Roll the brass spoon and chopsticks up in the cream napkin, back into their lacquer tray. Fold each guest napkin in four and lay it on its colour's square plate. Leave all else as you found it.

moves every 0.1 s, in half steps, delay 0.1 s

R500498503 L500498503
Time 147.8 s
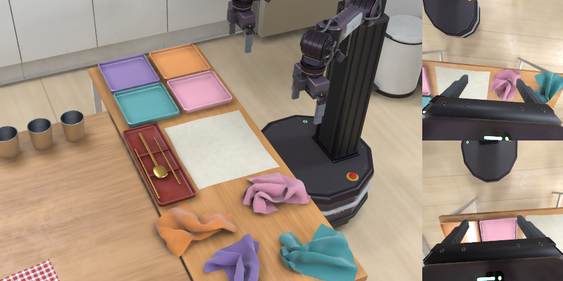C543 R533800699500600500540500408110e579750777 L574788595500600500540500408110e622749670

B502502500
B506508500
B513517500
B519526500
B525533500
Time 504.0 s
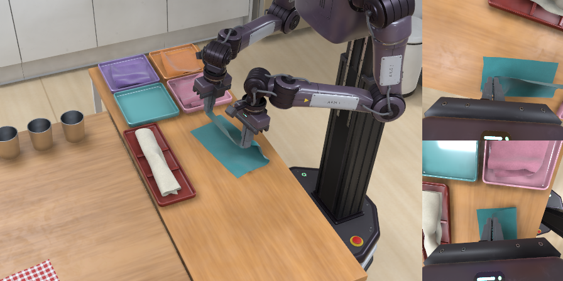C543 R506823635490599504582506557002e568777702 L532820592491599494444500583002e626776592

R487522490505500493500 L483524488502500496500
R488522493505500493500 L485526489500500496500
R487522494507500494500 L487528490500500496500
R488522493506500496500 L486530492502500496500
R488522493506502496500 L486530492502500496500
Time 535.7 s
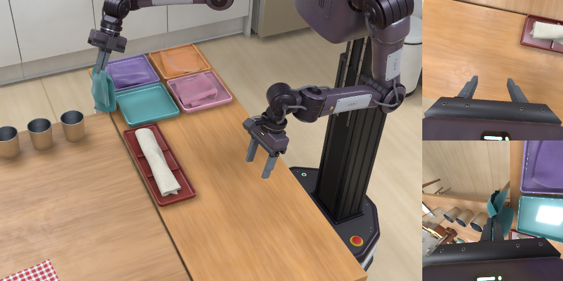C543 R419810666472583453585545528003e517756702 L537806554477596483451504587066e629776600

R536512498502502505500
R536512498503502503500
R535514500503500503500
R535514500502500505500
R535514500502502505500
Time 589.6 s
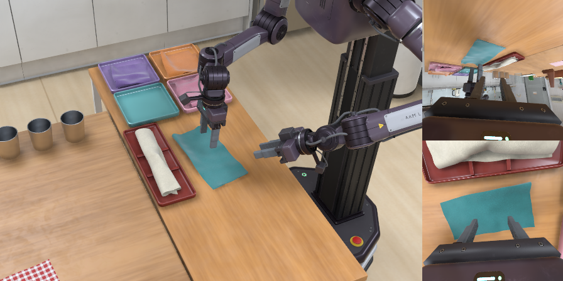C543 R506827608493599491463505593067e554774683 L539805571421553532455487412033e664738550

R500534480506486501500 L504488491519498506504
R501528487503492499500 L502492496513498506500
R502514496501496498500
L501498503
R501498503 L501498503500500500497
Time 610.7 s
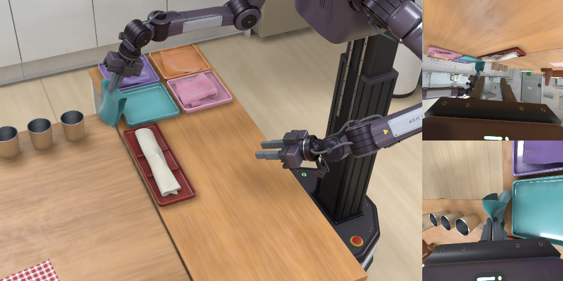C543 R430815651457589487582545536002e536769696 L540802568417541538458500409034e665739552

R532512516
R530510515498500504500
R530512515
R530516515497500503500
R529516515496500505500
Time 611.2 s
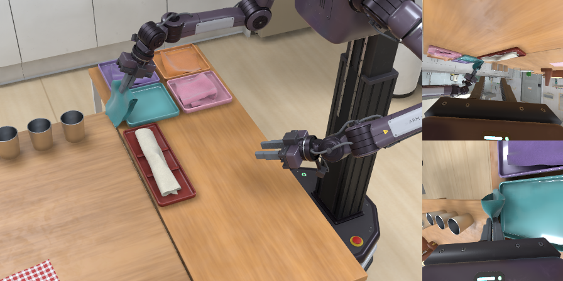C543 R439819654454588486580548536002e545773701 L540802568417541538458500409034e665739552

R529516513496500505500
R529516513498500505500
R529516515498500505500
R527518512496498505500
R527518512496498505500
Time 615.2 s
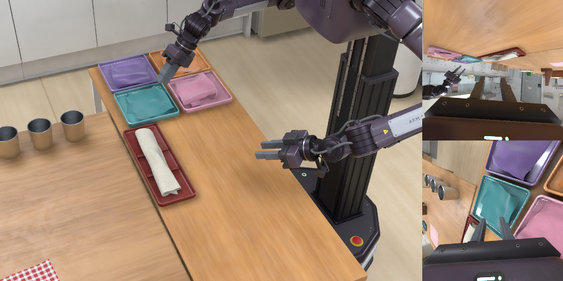C543 R468817665448581473548554569031e571770729 L540802568417541538458500409034e665739551

R483494488514472504500
R486496487514472504500
R486498487514470504503
R486502487514470504500
R484504486515470505500
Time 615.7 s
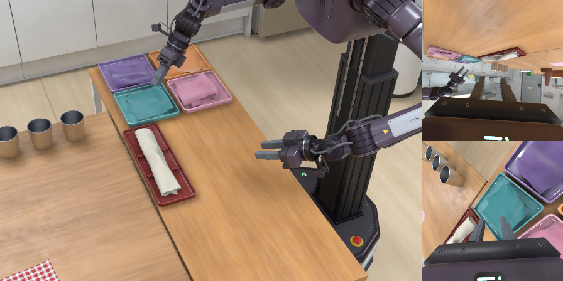C543 R464816661453583470524544586034e560769729 L540802568417541538458500409034e665739551

R484504486515472505500
R483504488514472504504
R483504488514472504500e461496485
R484504486515470505500
R484504486515470505500
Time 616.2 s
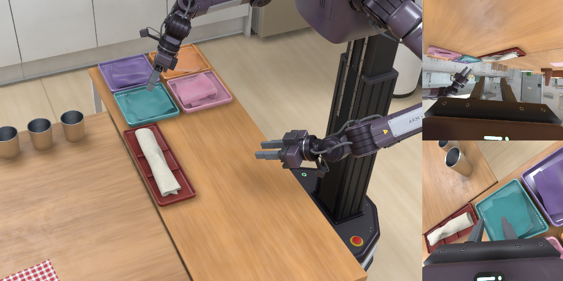C543 R459817657458586470497532595038e549767728 L540802569417541538458500409034e665739551

R483502488514472504503
R483504488514472504500
R483506488515470505500
R485506489515470505500
R485508489514472504503
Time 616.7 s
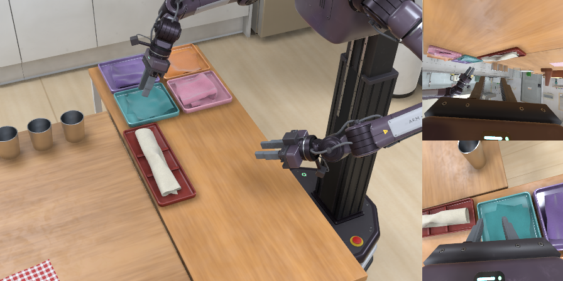C543 R453819654463588472469517594041e538764725 L540802568417541538458500409034e665739551

R483512488514472504500
R480518485514474504500
R477530483514476504500
R477540483512476503500
R481536488508482501500
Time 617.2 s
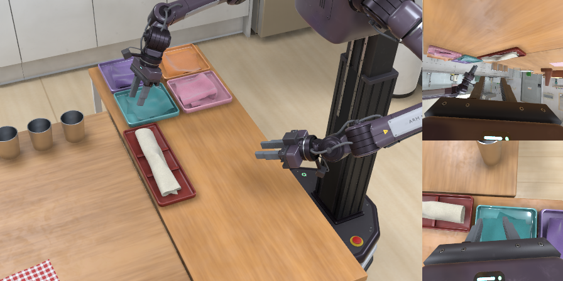C543 R448825649467591475446503584044e529761720 L540802568417541538458500409034e665739551

R489524491505490502500
R497510497
R502502501500498500500
hold
hold
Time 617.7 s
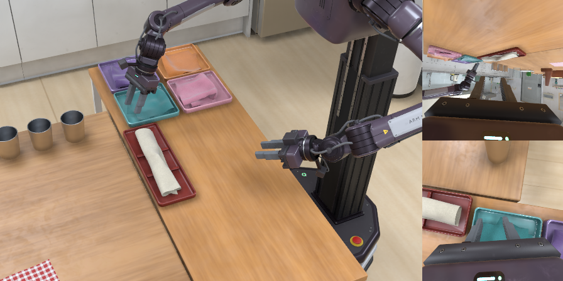C543 R445830648468592476440500580044e525760716 L540802568417541538458500409034e665739552

R503510503498498499505
R504522506498494499500e505504498
R504526506498494499500
R503522503498496499500
R501514503
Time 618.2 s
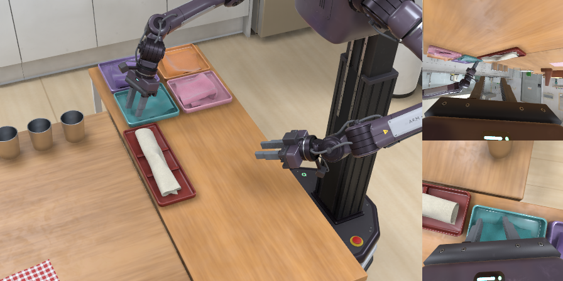C543 R446835648470592473437502577047e526760716 L540802568417541538458500409034e665739552

R504510502
hold
hold
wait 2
R499500502
R496502500
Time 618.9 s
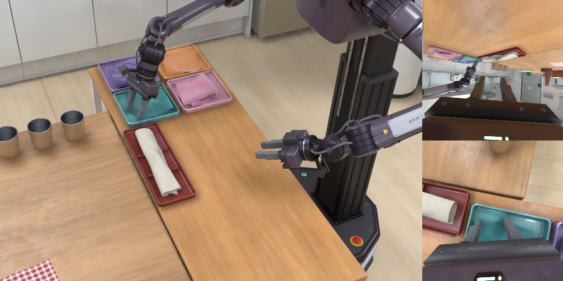C543 R446837648470592473436502577049e526760716 L540802568417541538458500409034e665739552

R496502498
R500504500
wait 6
R502502501
hold
hold
hold
R502502501500500500494
R505504498
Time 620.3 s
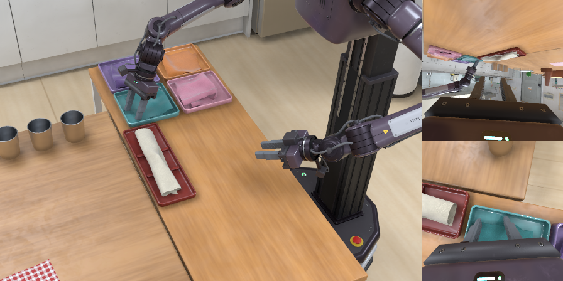C543 R445837648470591473436502577049e525760715 L540802568417541538458500409034e665739551

R506504496500500500490
R509502495
R509504495500500500490
R506504496500500500490
R508504497500500500490
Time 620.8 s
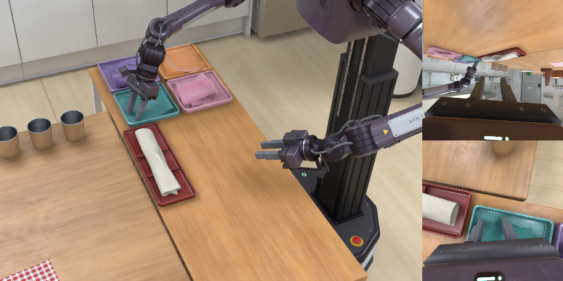C543 R446837646470591473437502577033e526760715 L540802568417541538458500409034e665739551

R508504497499500497496
hold
hold
R504504500
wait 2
R504496502
R503488503500500500512
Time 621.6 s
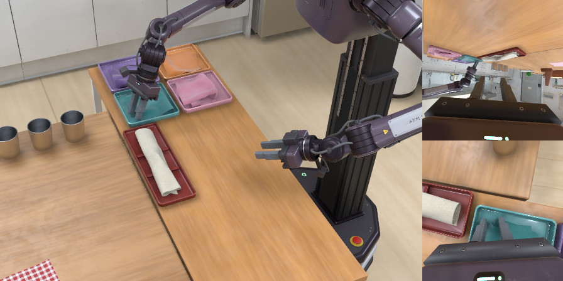C543 R447837646470591472437503577027e526761715 L540802568417541538458500409034e665739551

R495482511501508503500
R491478520501516503521
R488484527502520501500
R483490530502520501525
R481496529502518501500
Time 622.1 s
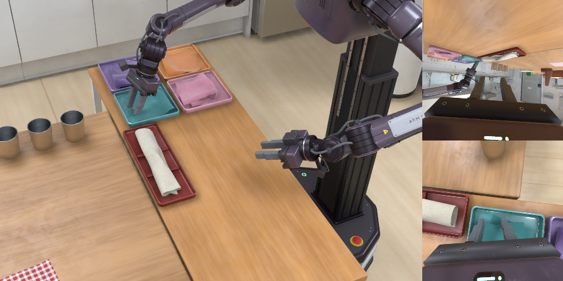C543 R445833650467591476445502583044e526760717 L540802568417541538458500409034e665739552

R481500529502516501503
R485502524501512503500
R491500516501510503500
R497500507
hold
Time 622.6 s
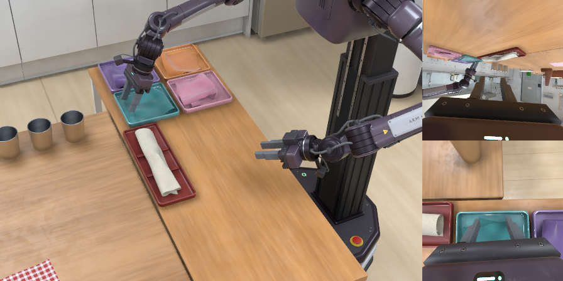C543 R441833656463591483457500590058e526760718 L540802568417541538458500409034e665739552

hold
hold
R499504502500504500503
R497510503500510500500
R497512503502510501500
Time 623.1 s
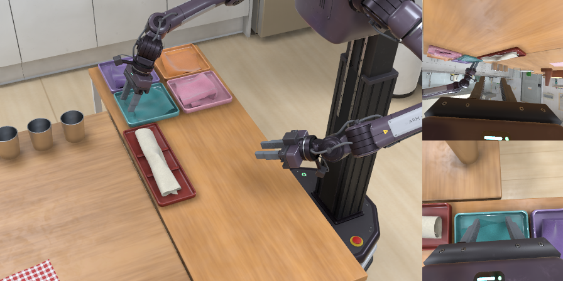C543 R440834656463591484459500591058e526760717 L540802568417541538458500409034e665739552

R499510502502506501500
R502506501500502500496
hold
hold
R501498503500500500506
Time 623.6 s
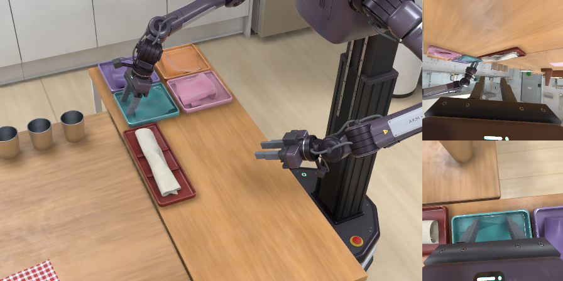C543 R440836656462591486463499593057e526761716 L540802568417541538458500409034e665739552

hold
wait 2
R502500501
R501504503
R501506503
R500504500
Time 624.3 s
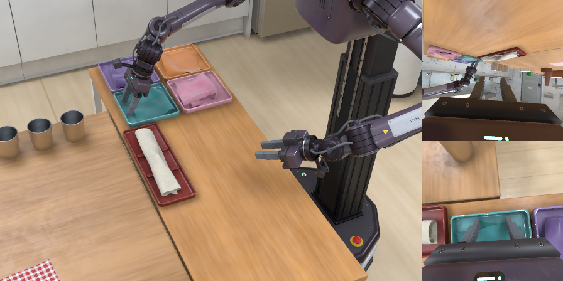C543 R439837656462591486463499593057e526761716 L540802568417541538458500409034e665739552

R502506501
hold
R503504503500500500500
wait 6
R504506502502500501500
hold
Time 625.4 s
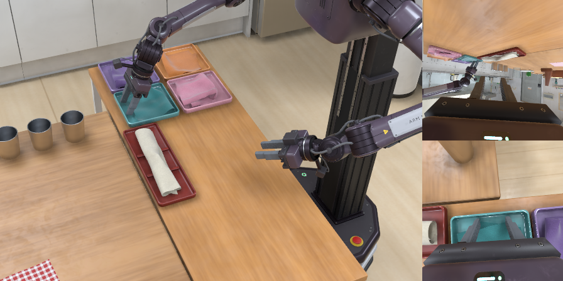C543 R439837656461591486463499593057e526760716 L540802568417541538458500409034e665739551

hold
hold
R503506503
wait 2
R503504503501500498505
hold
R504506502500500500510
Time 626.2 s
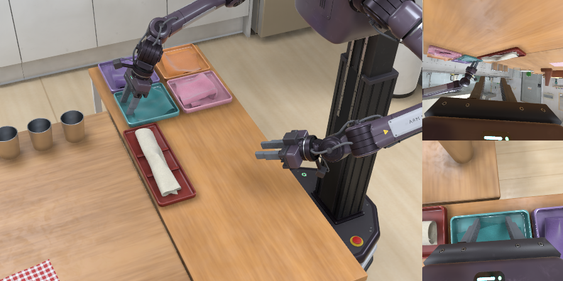C543 R439837656461591486463498593057e526760716 L540802568417541538458500409034e665739551

R505506502
R505504504501500498515
R505506504
R505506502500500500505
hold
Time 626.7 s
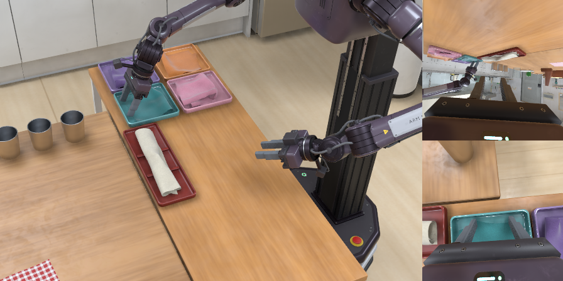C543 R439837656461591486463499593076e526760716 L540802568417541538458500409034e665739551

R505504504501500498507
R507504505
R505506502
hold
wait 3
R509488504
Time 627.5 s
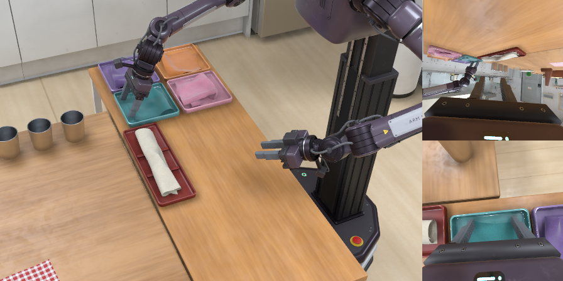C543 R440837657462591486463499593083e526761716 L540802568417541538458500409034e665739551

R516470507500498500497
R529454515500498500500
R546452520501500498494
R557460525501500498504
R563474530501498498490
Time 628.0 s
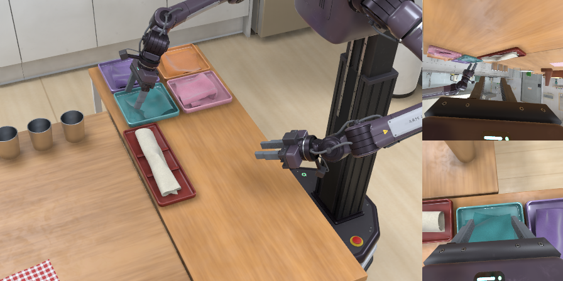C543 R446828659462591486463499593083e530761723 L540802569417541538458500409034e665739552

R567488532499498497497e542502543
R571498533e547500542
R572502536501500498500
R570500535501498498495
R568500534
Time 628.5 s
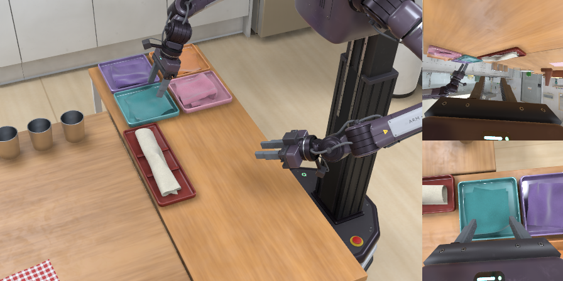C543 R464825668463592486462499592075e542760736 L540802568417541538458500409034e665739551

R568500534501500498490
R568498534501500498500e540474544
R569500532499498497487e542470544
R567504532
R565512531
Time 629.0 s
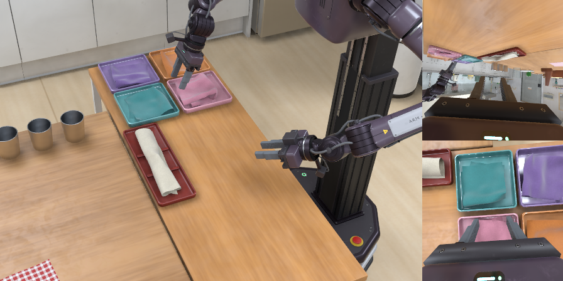C543 R483825677465593485461500592061e553752750 L540802569417541538458500409034e665739551

R561528529
R557540525
R538540517
R520532509500500500503
R509518504
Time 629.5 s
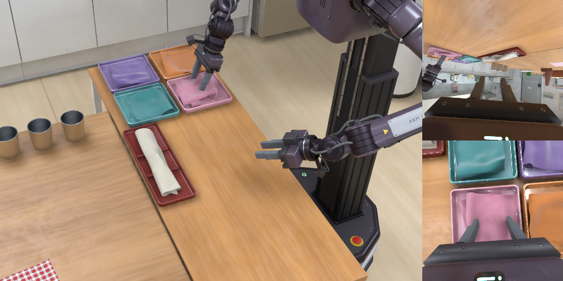C543 R498833684465593485460500592061e560743759 L540802569417541538458500409034e665739551

R504504502500500500497
hold
hold
hold
hold
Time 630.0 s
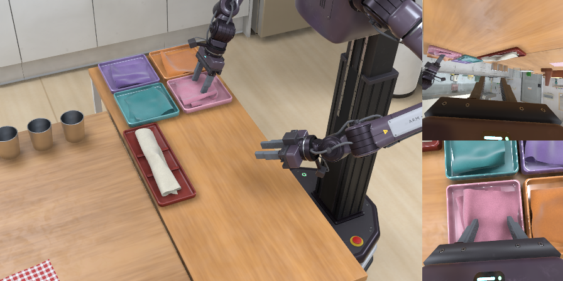C543 R499835684466593485461500592062e560743759 L540802569417541538458500409034e665739551

hold
hold
R502502501
R502508501
R502510501500500500505
R502508501
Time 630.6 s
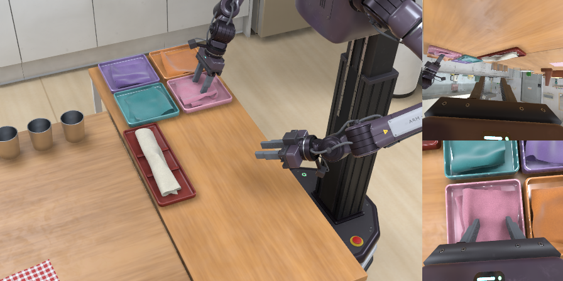C543 R499836684466593485461500592058e560743759 L540802569417541538458500409034e665739551

hold
R502504501
R501504503500500500497
R501502503
R503502503
R507502505
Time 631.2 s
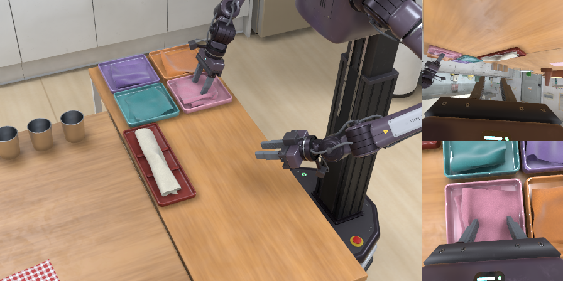C543 R499837684465593485460500592063e560744758 L540802568417541538458500409034e665739551

R511502505
R515502506
R516502507
R516502507
R515502506
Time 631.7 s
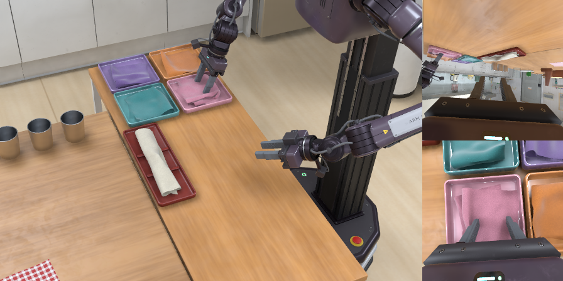C543 R501837685465593485461500592060e561742760 L540802568417541538458500409034e665739551

R513502506
R509504504
hold
R505502504
hold
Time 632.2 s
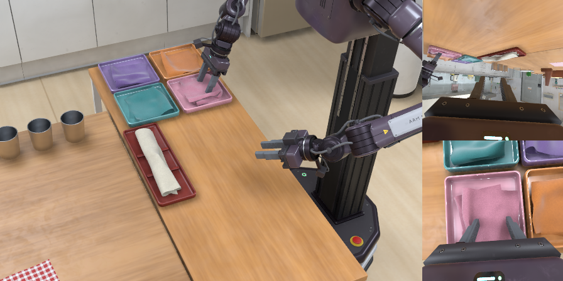C543 R503837686465593485461500592060e561740761 L540802568417541538458500409034e665739551

hold
R504492502
R502480501500500500505
R492470494
R482468486
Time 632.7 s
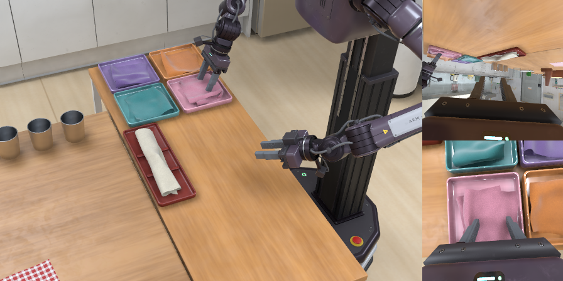C543 R503834686465593485460500592060e561739762 L540802569417541538458500409034e665739551

R472474479
R469482476500498500507
R467492475
R468498473497500501500
R468502473497500503500
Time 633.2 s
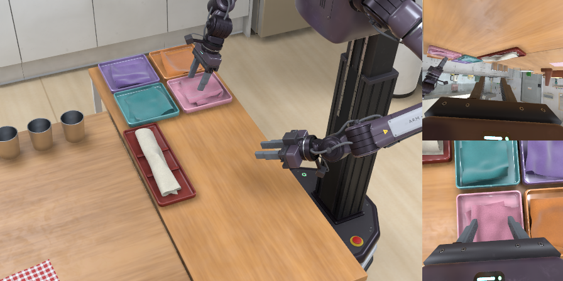C543 R495829680465592485460500592068e558744758 L540802568417541538458500409034e665739551

R467504475497498501504
R467510477497498501500
R472516479e494530473
R484518486
R493516495
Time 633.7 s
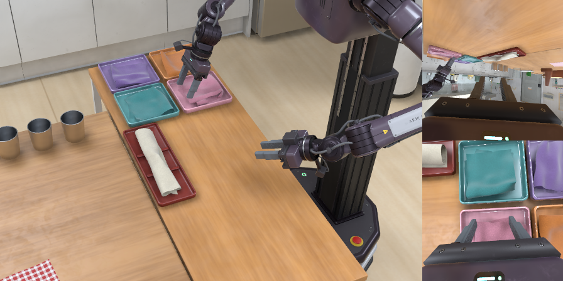C543 R486832673464592483459501591072e554752751 L540802568417541538458500409034e665739551

R500510500
R500502500499500502500
hold
hold
R501500503
R502506505
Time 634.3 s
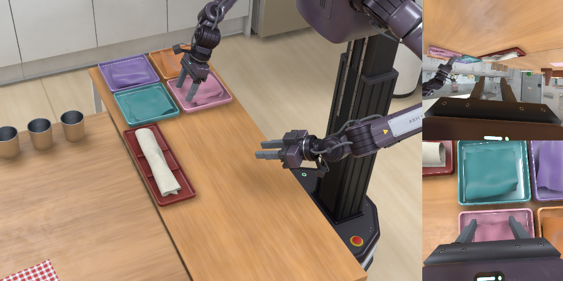C543 R486834673464592482459501591072e554754749 L540802569417541538458500409034e665739551

R502512505
R503514503
R502514501
R500510500
hold
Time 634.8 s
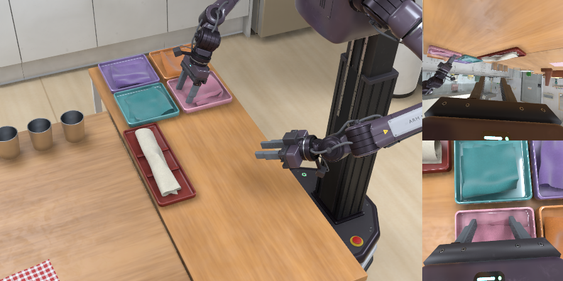C543 R486837673464591482459501591072e554754749 L540802569417541538458500409034e665739551

hold
R504506502
R504504502
hold
hold
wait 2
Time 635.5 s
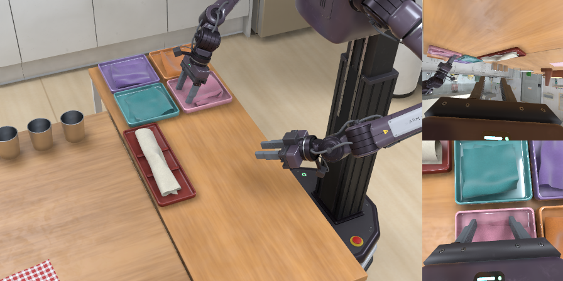C543 R486837673464591482459501591072e554754749 L540802568417541538458500409034e665739551

R504502502500500500505
hold
R502504501
hold
R502504501501500498505
hold
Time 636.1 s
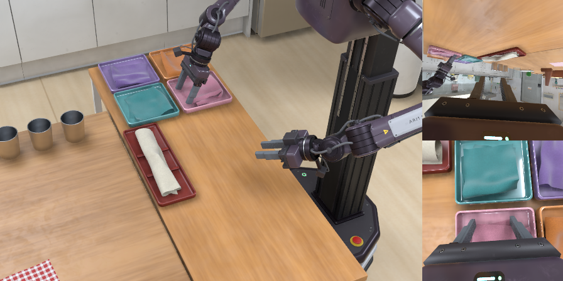C543 R486837673463591482459501591082e554754749 L540802568417541538458500409034e665739551

R504504502500500500505
hold
hold
hold
R504504502501500498505
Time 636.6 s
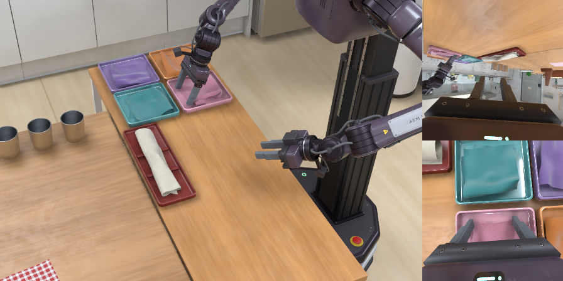C543 R486837673463591482459501591087e554754749 L540802568417541538458500409034e665739551

hold
hold
hold
R502504501500498500505
hold
hold
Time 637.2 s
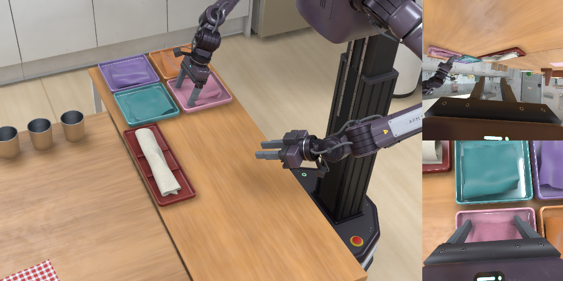C543 R486837673464591483459501591097e554754749 L540802568417541538458500409034e665739551

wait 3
R504504500498500499505
hold
R505504498501500498508
R506504496
R506504496498500499513
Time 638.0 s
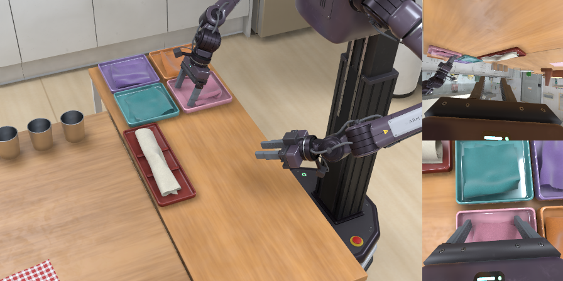C543 R486837672464592483459500591102e554754749 L540802569417541538458500409034e665739551

R507502499
R507504499
hold
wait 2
R503494499
R501484498498500499494
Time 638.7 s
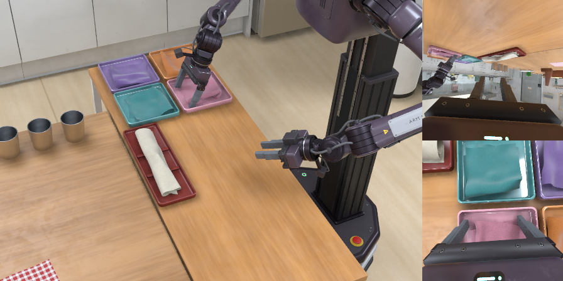C543 R487837672463591483459500591110e554754749 L540802568417541538458500409034e665739551

R497478501
R499480506500500500479
R498486510500502500500
R495494515498504499465
R495498517
